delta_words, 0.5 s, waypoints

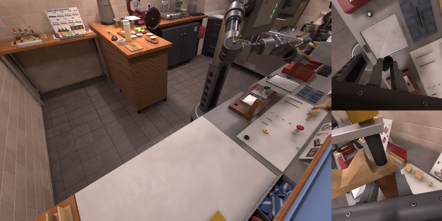R 841 384 812, 91 40 8, 9 0 -100, 32. L 1084 409 1062, 0 100 0, -7 0 -100, 17. Base. Camera 1580, 0 71 70, 100 0 0

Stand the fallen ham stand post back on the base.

R up 1 tipleft 1 close 10 L right 0 close 17 B500500484
